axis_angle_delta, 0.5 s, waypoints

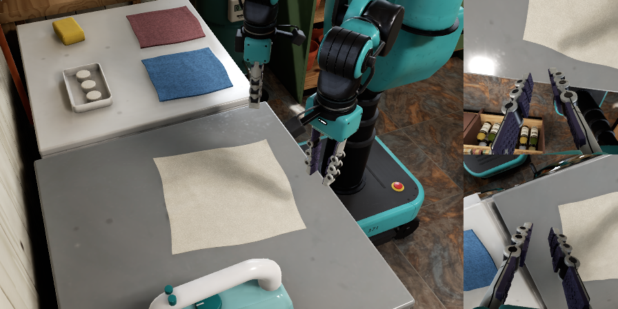R 516 237 104, 0 -1 -100, 50 86 -1, 28. L 498 493 105, -1 0 -100, 35 -94 0, 28. Camera 895 984 746, -28 -65 -70, -92 39 1

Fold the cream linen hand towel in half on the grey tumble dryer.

right position: 0.5 5.5 -5.8; rotation: 0.02 -0.01 -1.00 20.5
left position: 5.4 2.2 -5.9; rotation: 0.01 -0.06 1.00 13.8
